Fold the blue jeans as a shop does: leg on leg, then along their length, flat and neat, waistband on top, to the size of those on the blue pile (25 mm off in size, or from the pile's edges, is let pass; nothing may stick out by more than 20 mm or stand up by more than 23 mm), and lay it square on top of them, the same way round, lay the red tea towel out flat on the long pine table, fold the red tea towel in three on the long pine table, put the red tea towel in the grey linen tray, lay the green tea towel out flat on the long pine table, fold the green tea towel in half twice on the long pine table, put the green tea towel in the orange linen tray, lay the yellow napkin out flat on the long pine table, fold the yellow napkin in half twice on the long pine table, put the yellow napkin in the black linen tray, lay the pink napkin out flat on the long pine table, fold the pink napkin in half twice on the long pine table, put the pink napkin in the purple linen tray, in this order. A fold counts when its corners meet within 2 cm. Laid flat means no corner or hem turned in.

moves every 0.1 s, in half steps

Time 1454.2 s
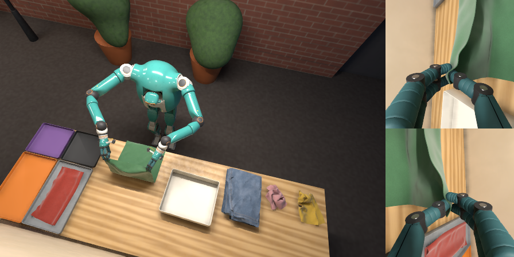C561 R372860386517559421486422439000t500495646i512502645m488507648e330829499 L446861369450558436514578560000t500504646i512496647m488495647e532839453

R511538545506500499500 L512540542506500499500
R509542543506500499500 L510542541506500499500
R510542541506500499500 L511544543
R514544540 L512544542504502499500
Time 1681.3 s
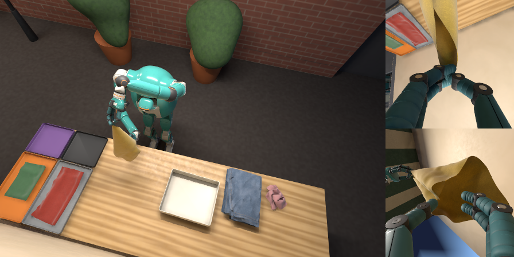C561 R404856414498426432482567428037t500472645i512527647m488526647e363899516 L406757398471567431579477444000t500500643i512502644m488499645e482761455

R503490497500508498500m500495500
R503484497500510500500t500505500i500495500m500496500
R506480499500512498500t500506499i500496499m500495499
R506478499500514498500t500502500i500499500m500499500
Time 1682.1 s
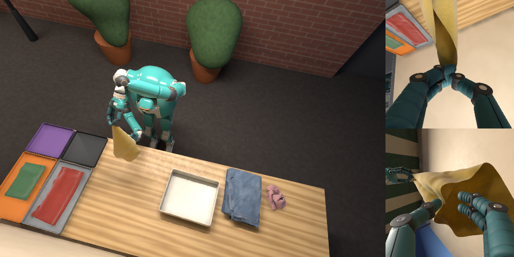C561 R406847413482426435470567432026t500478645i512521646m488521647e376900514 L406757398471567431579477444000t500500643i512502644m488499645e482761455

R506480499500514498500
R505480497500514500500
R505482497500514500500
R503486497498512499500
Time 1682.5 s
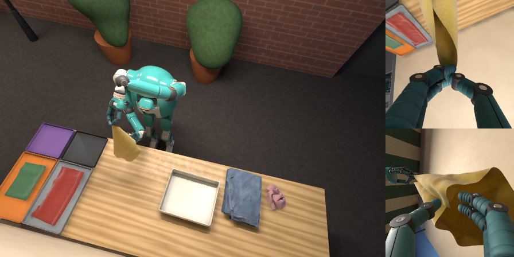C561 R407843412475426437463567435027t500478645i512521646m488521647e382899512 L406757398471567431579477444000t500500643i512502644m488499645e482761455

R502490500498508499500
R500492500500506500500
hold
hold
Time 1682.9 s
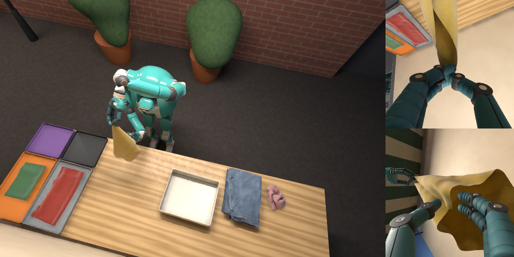C561 R407842412473426439461567437027t500478645i512521646m488521647e385899511 L406757399471567431579477444000t500500643i512502644m488499645e482761455

hold
R500498500
R498496499
R496494499
R496492499
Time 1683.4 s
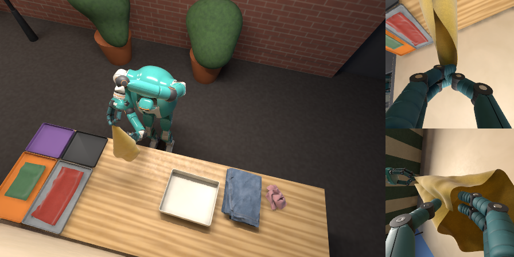C561 R407841412473426439461567437027t500478645i512521646m488521647e385899511 L406757398471567431579477444000t500500643i512502644m488499645e482761455

R498488499
R500484500
R500482502
R499484502
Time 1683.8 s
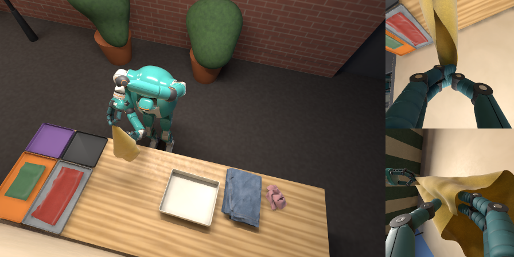C561 R407838412473426439461567436027t500478645i512521646m488521647e385898511 L406757398471567431579477444000t500500643i512502644m488499645e482761455

R499486502
R503486503
R503486505
R504486507
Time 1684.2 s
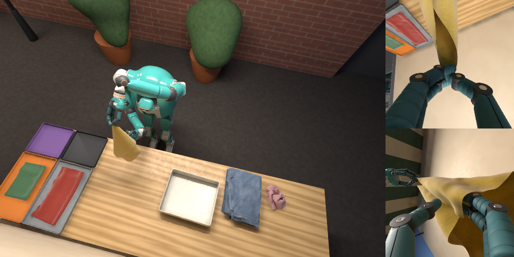C561 R407835413473426439461567437027t500478645i512521646m488521647e386898511 L406757398471567431579477444000t500500643i512502644m488499645e482761455

R503486505
R503488503
R502492501
R502494501
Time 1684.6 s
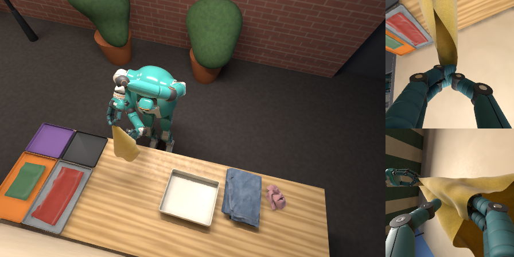C561 R408833414473426438461567437027t500478645i512521646m488521647e387898511 L406757398471567431579477444000t500500643i512502644m488499645e482761455

hold
hold
hold
hold
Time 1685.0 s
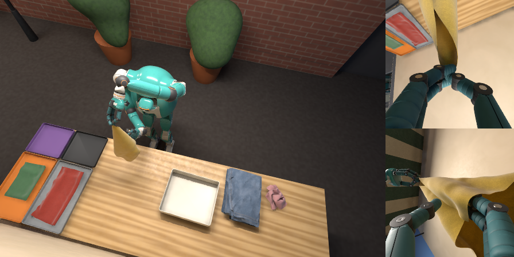C561 R408832414473426439461567437027t500478645i512521646m488521647e387898511 L406757398471567431579477444000t500500643i512502644m488499645e482761455

hold
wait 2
R500502498t500505500i500495500m500495500
R500504498
R498504499i500495500m500495500
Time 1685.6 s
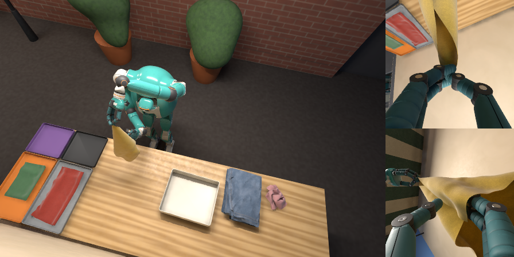C561 R408833414473426439461567437020t500481645i512519647m488518647e387898511 L406757399471567431579477444000t500500643i512502644m488499645e482761455

R498504499t500505500i500495500m500495500
Rt500505500i500495500m500495500
R500502498t500505500i500495500m500495500
R499502496t500505500i500495500m500494500
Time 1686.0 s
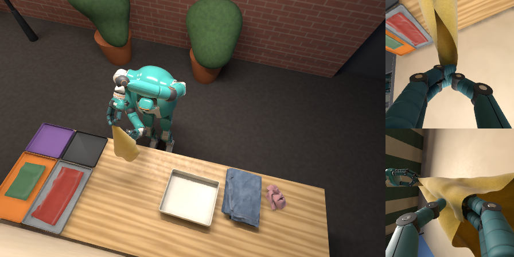C561 R407833413473426439461567436009t500486645i512513647m488513647e386898511 L406757399471567431579477444000t500500643i512502644m488499645e482761455

R497504497t500505500i500495500m500495500
R497504497t500505500i500495500m500494500
R498504499t500505500i500495500m500494500
R498502499t500505500i500495500m500494500
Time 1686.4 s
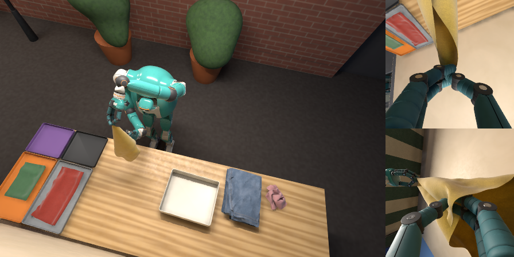C561 R407834413473426439461567436000t500492646i512508647m488507647e386898510 L406757398471567431579477444000t500500643i512502644m488499645e482761455

R500502498t500505500i500494500m500494500
R499502496t500506499i500494499m500494499
R500504498t500504498i500497498m500496498
Rt500514493i500489495m500488494
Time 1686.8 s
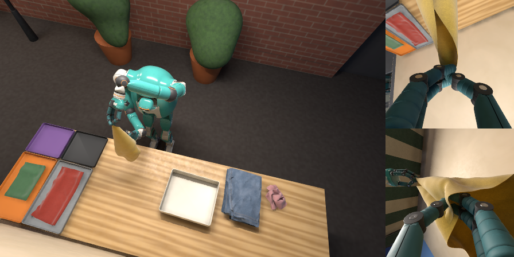C561 R406835412473426439461567436000t500492647i512506648m488505648e386898510 L406757398471567431579477444000t500500643i512502644m488499645e482761455

Rt500523487i500482491m500480490
Rt500529482i500476488m500476487
Ri500477488
hold
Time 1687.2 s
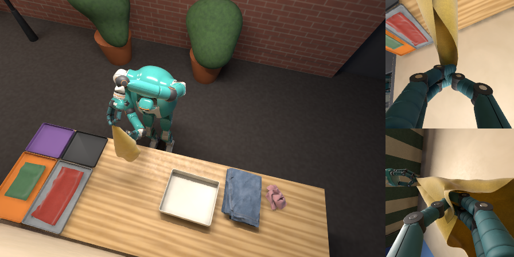C561 R406835412473426439461567436000t500493646i512505647m488503647e386898510 L406757399471567431579477444000t500500643i512502644m488499645e482761455

hold
hold
hold
hold
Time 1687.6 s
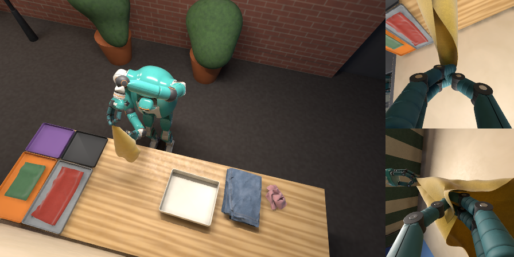C561 R406835412473426439461567436000t500493646i512505647m488503647e386898510 L406757398471567431579477444000t500500643i512502644m488499645e482761455

hold
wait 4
R500500494500496502500 L507500496500502498500
R501500489503494503500 L518502489498506499500
R504498483505490505500 L530506480495508497500
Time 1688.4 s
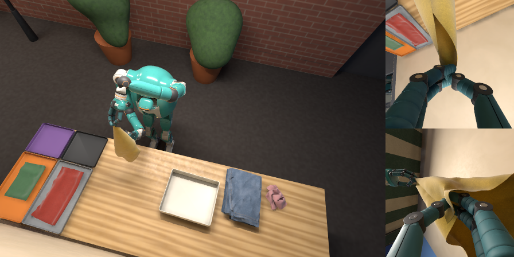C561 R407835411476426437462567436000t500493646i512505647m488503647e384898510 L408757397470566431578475442000t500500643i512502644m488499645e484761454

R505498478506484507500 L539508474493510496500
R506498476506480509500 L546510470490514494500
R503500472509478510500 L551514467490516492500
R501500471509476510500 L555514464489516490500
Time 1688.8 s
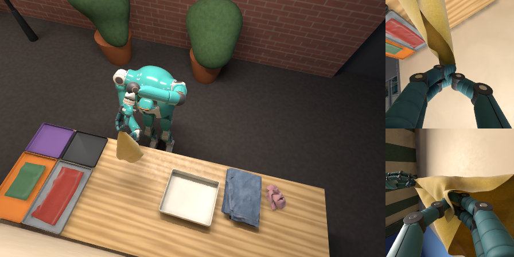C561 R408834405491429430467568434000t500493646i512504647m488503647e378897508 L419759390466563430570467436000t500500643i512502644m488499645e495765450

R499502469509476510500 L554514462488518493500
R496502468511476512500 L552520462488518493500
R496502468513478511500 L551526463489518490500
R496504468513478509500 L547530466487518491500
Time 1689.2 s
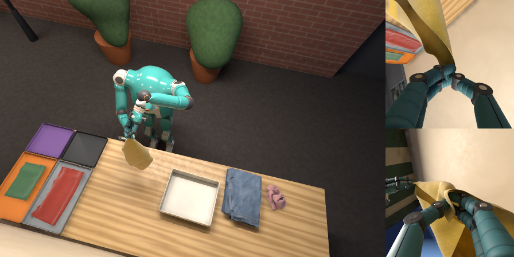C561 R408835398509435425473571435000t500493646i512504647m488502647e368895504 L430764382461559430558457431000t500500643i512502644m488499645e508771447

R497504470515478509500 L547532466487518491500
R493504471515480511500 L545534464487518491500
R491504473515480511500 L541534465487520491500
R491506471517480510500 L537536468487520491500
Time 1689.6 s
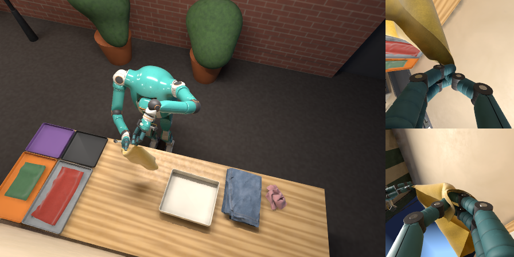C561 R407836391526445421478576439000t500493646i512504647m488502647e359891501 L439771375455555430545446429000t500500643i512502644m488499645e520779445

R491504471518480508500 L535538469487520491500
R489502472520482507500 L535538469487520491500e542530504
R485502471521484509500 L535536467485520491500
R481504472521484509500 L534538469485520491500
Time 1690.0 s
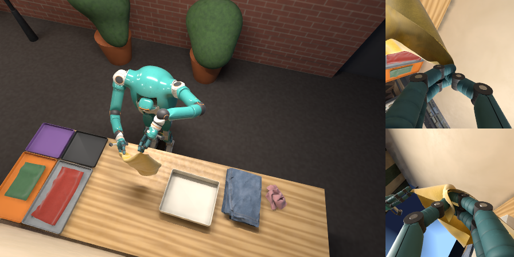C561 R405837385540459418480583448000t500493646i512504647m488502647e357889498 L447779368448551432530436429000t500500643i512502644m488499645e529786445

R477504473520484507500 L531542468487520491500
R477502475522486507500 L523540469485522491500
R475500475522488507500 L518538471485522491500
R474498478524488506500 L514540472485520489500
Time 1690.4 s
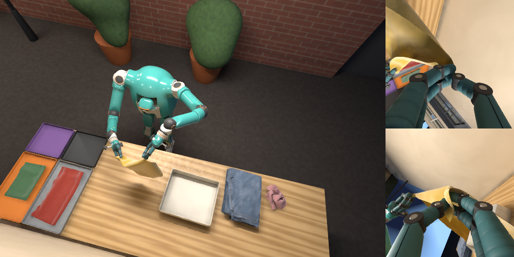C561 R400838379550474417481590460000t500493646i512504647m488501647e356886494 L451788361441548435514427433000t500499643i512502644m488499645e534793445

R470496479524490506500 L510540473485520489500
R468494479526492506500 L507542478485522489500
R468492479526492504500 L505544480485522489500
R469488483524494504500 L500542484485522491500
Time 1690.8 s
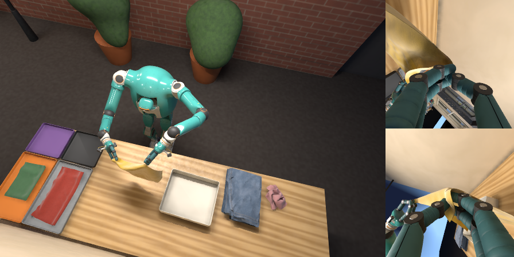C561 R393837375556492418480595477000t500494646i512504647m488501647e349878489 L453797357435546440498420440000t500499643i512502645m488499645e535800444

R468488485524496504500 L495542487485522491500
R464486486526498504500 L491542488485520489500
R462484487525498502500 L489542488485520489500
R461478493525498502500 L488540493485522489500
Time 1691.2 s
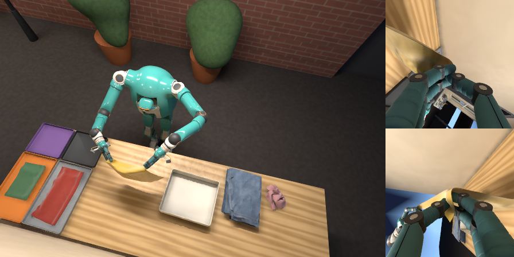C561 R385834372558508419478597494000t500494646i512504647m488501646e343868484 L450806354429545446483415451000t500499643i512502645m488499645e534806441

R460476497525498502500 L489538497485522491500
R464474503525500502500 L486532501485520491500
R467474506525502502500e480456484 L483530504487520489500
R465470507525504500500 L480528509487522489500
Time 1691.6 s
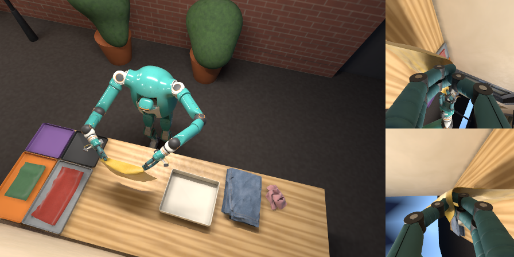C561 R378828373557524422477596512000t500494646i512504647m488501646e337858480 L447813355425546453469412464000t500499643i512502645m488499645e532811440

R461468508525504500500 L476530512485522489500
R465470507521502501500 L475526514487518491500
R471474507518502500500 L475518514490516492500
R479482505512502499500 L479514514493512496500
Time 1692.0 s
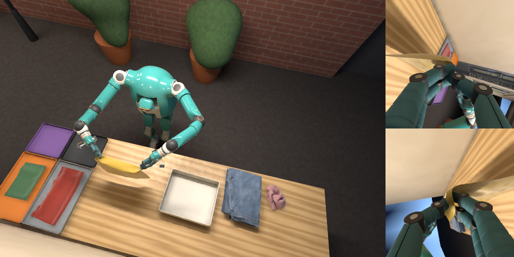C561 R370823375556535425477594527000t500494646i512504647m488501646e333848478 L441818358422547459460412477000t500499643i512502644m488499645e530815438

R486486503508502500500 L486510510495508497500
R494494501 L495506503
hold
hold
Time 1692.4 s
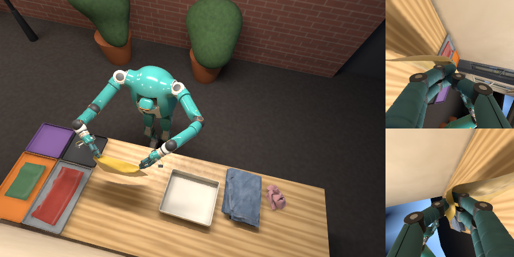C561 R369822375555537426478593530000t500494646i512504647m488501646e332845478 L440819359421547460458412479000t500499643i512502644m488499645e530816438

hold
hold
hold
hold
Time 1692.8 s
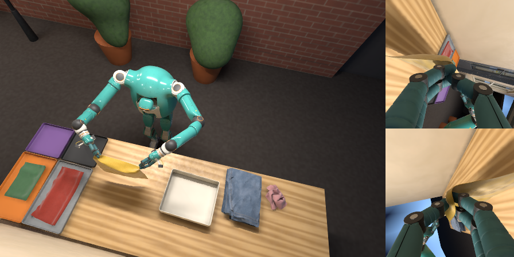C561 R369822375555537425477593530000t500494646i512504647m488501646e332846478 L440819359421547460458412479000t500499643i512502644m488499645e530816438

hold
hold
hold
hold
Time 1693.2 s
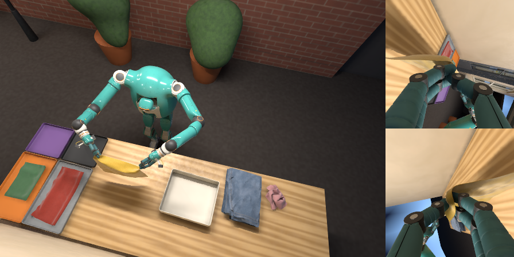C561 R369822375555537425477593530000t500494646i512504647m488501646e332846478 L440819359421547460458412479000t500499643i512502644m488499645e530816438

hold
hold
hold
hold
